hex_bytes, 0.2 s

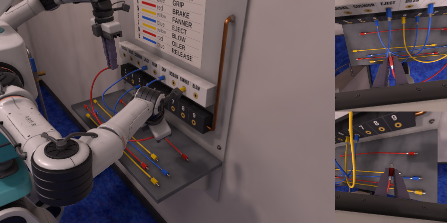R -26 550 744, 7 81 58, 48 48 -73, 14. L -204 405 984, 6 100 5, 65 0 -76, 14. Camera 687, 0 53 85, 100 -1 0

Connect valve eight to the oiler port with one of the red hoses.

8C17548CA8E47BF7E8FF39079A58117F57FA880FFF
